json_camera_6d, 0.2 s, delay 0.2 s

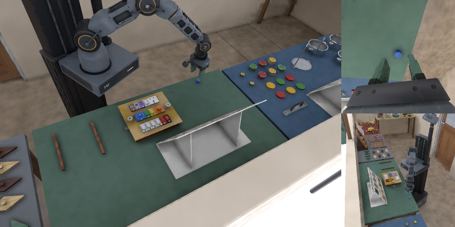R 149 -232 1264, -7 63 78, -72 -57 40, 46. Base. Camera 919, 6 -62 -78
{"arm": {"position": [0.149, -0.232, 1.264], "rotation": [-0.695, 0.529, -0.487, -0.716, -0.571, 0.401], "gripper": 0.046}, "base": [0.000, 0.000, 0.000]}

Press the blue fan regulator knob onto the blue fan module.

{"arm": {"position": [0.162, -0.218, 1.309], "rotation": [-0.695, 0.533, -0.482, -0.716, -0.571, 0.402], "gripper": 0.046}, "base": [0.000, 0.000, 0.000]}
